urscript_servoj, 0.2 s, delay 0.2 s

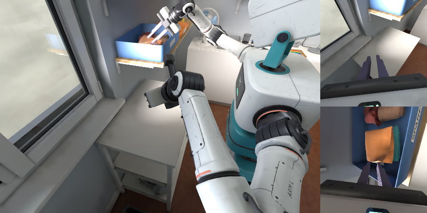R joints 94 45 -54 97 -121 97 134, 616 -276 1243, 74 -5 -67, -67 5 -74, 24. L joints 127 69 -99 131 -82 56 26, 445 144 1167, 55 -49 -67, -66 -75 0, 20. Torso joints 375. Base. Camera 254 578 1545, 27 -70 -66, -94 -34 -2
servoj([1.6465, 0.7803, -0.9427, 1.6932, -2.1129, 1.6990, 2.3327]) # right
rq_move(207) # right
servoj([2.2185, 1.2115, -1.7256, 2.2842, -1.4298, 0.9861, 0.4474]) # left
rq_move(215) # left
set_torso([0.375])
set_base([0.000, 0.000, 0.0000])

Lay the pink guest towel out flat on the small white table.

servoj([1.5868, 0.8952, -0.8826, 1.8367, -2.1343, 1.5605, 2.3097]) # right
servoj([2.2189, 1.2106, -1.7256, 2.2840, -1.4307, 0.9870, 0.4485]) # left
set_base([0.000, 0.000, 0.0004])
